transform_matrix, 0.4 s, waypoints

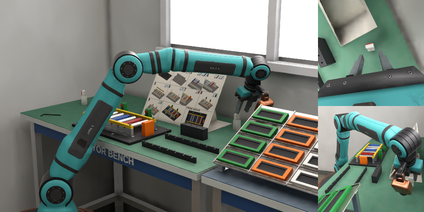R 858 -217 923, -2 42 -91, 100 5 0, 43. Base. Camera -496 -1936 1508, 46 85 -25, 88 -48 -1
matrix: -0.045 0.999 -0.021 0.858 0.906 0.050 0.420 -0.217 0.421 0.000 -0.907 0.923; gripper: 0.043
base: 0.000 0.000 0.000

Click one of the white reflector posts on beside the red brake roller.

matrix: -0.044 0.999 -0.022 0.857 0.906 0.049 0.421 -0.191 0.422 -0.002 -0.907 0.866
